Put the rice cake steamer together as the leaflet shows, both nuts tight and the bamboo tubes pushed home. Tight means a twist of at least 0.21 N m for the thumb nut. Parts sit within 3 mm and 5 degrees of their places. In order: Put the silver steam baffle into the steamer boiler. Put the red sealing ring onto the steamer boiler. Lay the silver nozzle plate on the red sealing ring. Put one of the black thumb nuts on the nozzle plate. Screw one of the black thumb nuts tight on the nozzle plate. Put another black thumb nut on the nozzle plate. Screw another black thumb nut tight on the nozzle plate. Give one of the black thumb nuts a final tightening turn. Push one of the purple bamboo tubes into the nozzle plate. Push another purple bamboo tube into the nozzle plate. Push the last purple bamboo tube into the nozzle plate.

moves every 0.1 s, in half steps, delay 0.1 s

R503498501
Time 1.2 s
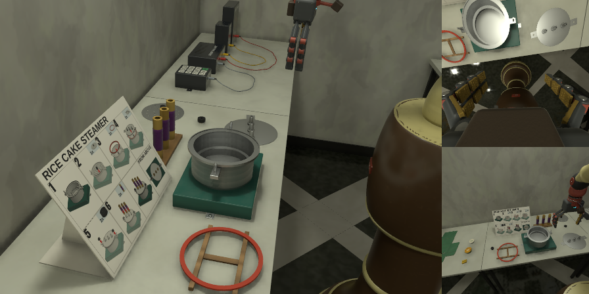C531 R558596528500600500527500596132e641466501

B502500500
B507500500
B515500500
R499498503 B523500499
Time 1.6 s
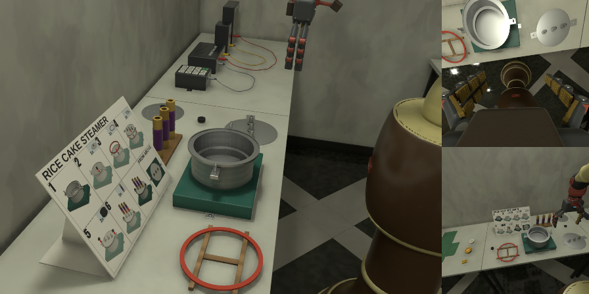C531 R557595528500600500527500596132e639466501

B530500499
B535500499
B539500500
B541500499
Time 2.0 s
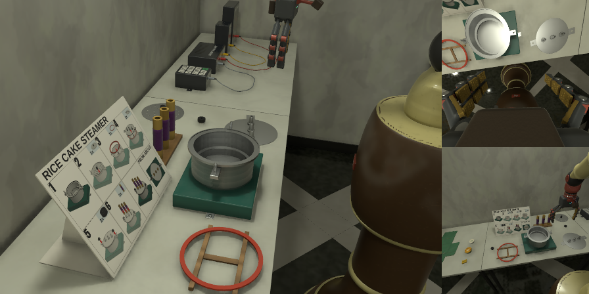C531 R544596533500600500527500596132e628466505

B542500499
B541500499
B539500499
B535500499
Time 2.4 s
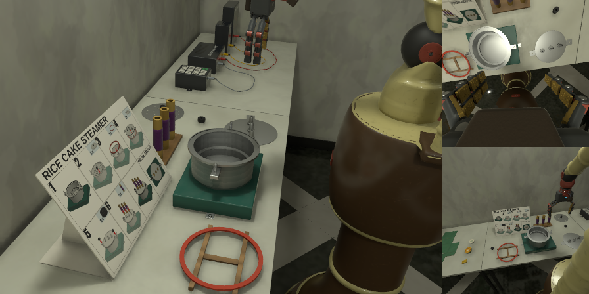C531 R528596538500600500528500596132e613466509

B529500500
B522500500
B515500500
hold
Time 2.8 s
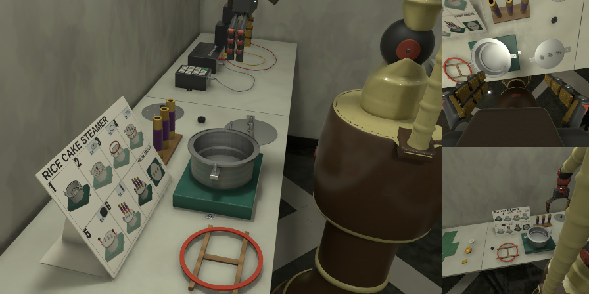C531 R518596541500600500528500596132e602466513

hold
hold
hold
hold
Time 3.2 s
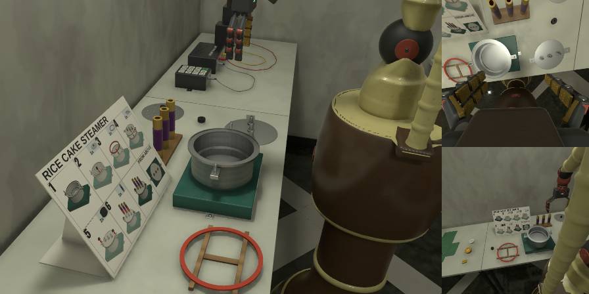C531 R518595541500600500528500596132e600466513

hold
B505493500
B514481500
B523469500
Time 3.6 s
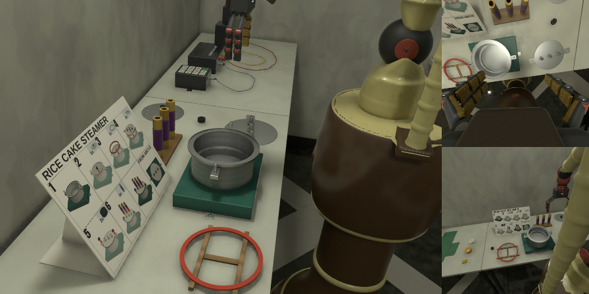C531 R517595542500600501528499596132e599466515

B528462500
B528461500
B524467500
B515480500
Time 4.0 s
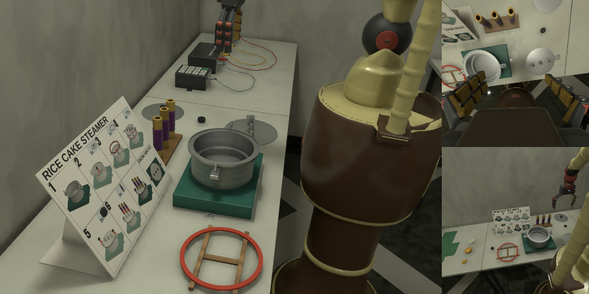C531 R509596564501600499528500596132e592466535

hold
hold
hold
hold
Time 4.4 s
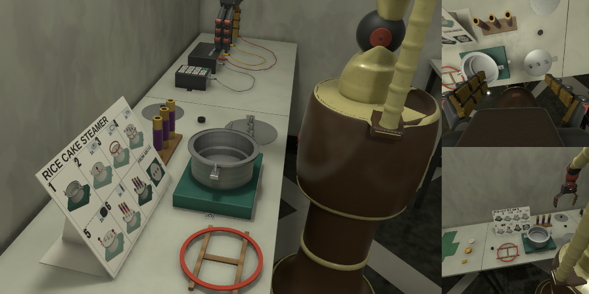C531 R510595563500600500527500596132e593466536

hold
R500500509
hold
hold
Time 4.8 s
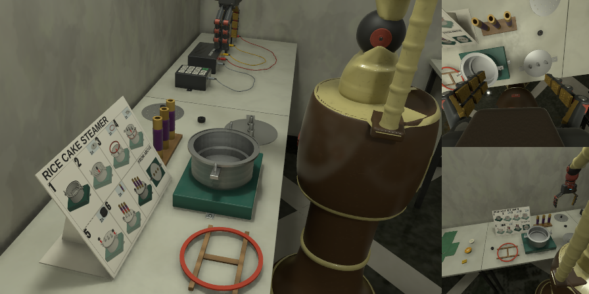C531 R509596565501600500528500596132e591466537

hold
hold
R494506510500500500460
R486516521500500500460
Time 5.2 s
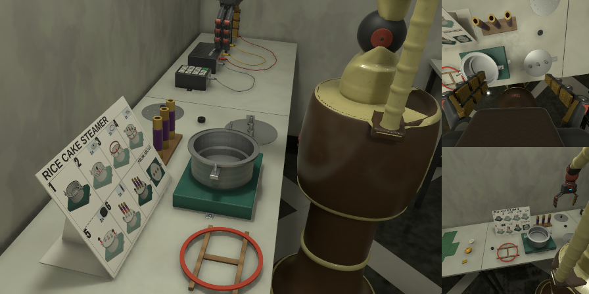C531 R510595564500600500528500596132e592466536

R478526535500500500460
R472534545
R461546551500500500460
R453552555501500502460
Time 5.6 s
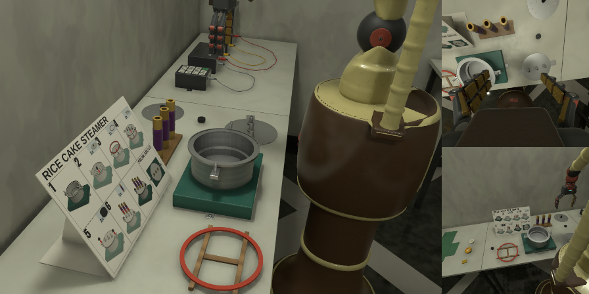C531 R504602571501600500528500596113e584468540

R447556558501500502460
R447554561501500502460
R448556563501500502460
R449556562502500504460
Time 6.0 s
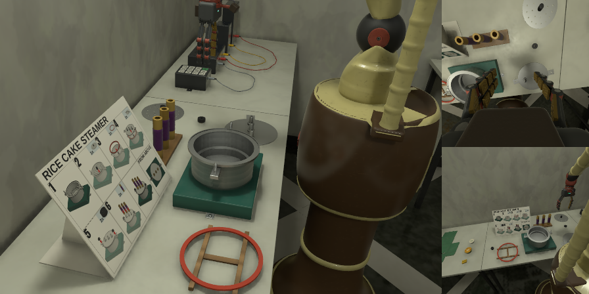C531 R493614583501600499528500596086e569476549

R449556564
R447554565
R444556565
R440558562
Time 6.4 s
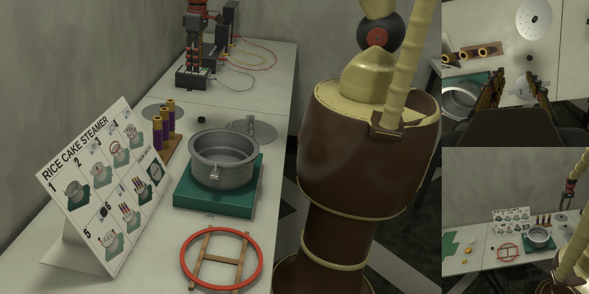C531 R482626596501600499528500596049e556486559

R441556559
R443554558
R446554559
R448556560
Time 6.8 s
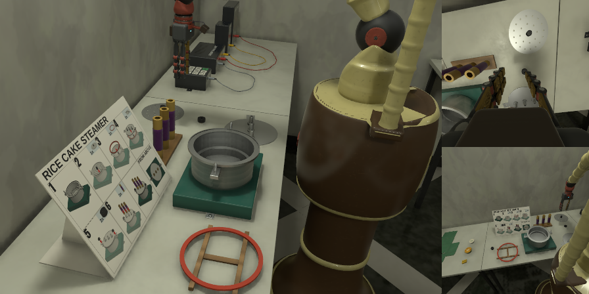C531 R470638609501600499528500596050e543500568

R449556562
R450554559
R456550553
R461546549
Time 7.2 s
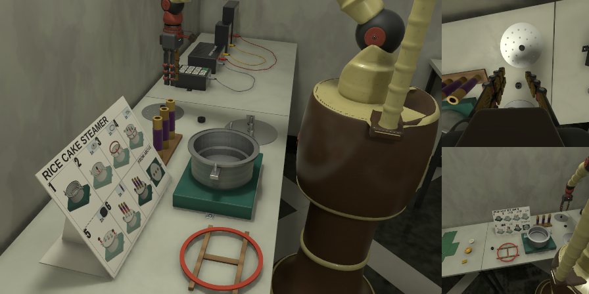C531 R459650621501600499528501596050e534516577

R466536541
R473528533
R478516523
R488512516
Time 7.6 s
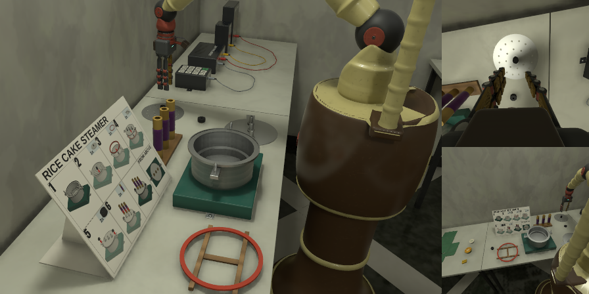C531 R452659630500600499528500596050e528531583

R492504507
hold
hold
hold
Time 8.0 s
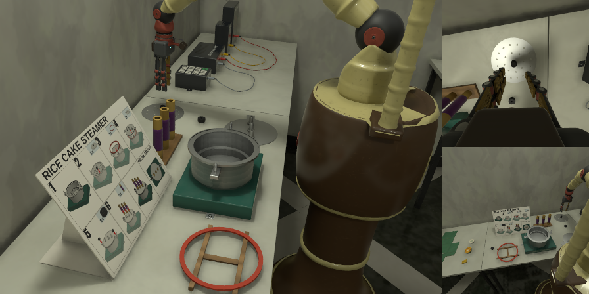C531 R451660631500600500528500596050e528532583

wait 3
R504494498
R504492498
hold
hold
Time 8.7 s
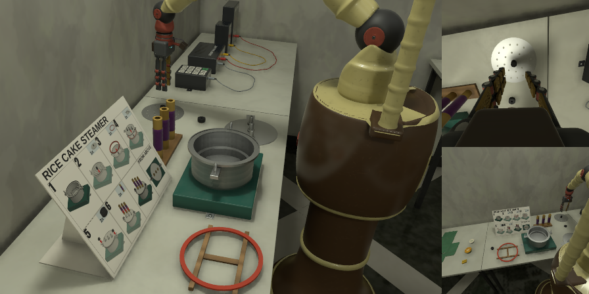C531 R451659631500600500528500596050e528532583

hold
R500506496500498500490
R497518495
R496532493
R496542493
